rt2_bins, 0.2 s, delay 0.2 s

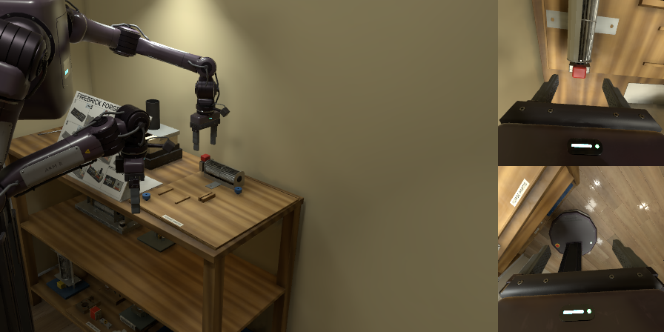R 286 -105 188, 0 0 -100, 0 -100 0, 110. L 529 396 129, 0 0 -100, -78 -63 0, 78. Base. Camera 314 -1204 776, 21 89 -41, 98 -21 6

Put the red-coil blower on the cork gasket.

0 128 128 128 128 128 128 0 146 109 124 129 128 127 74 128 128 128
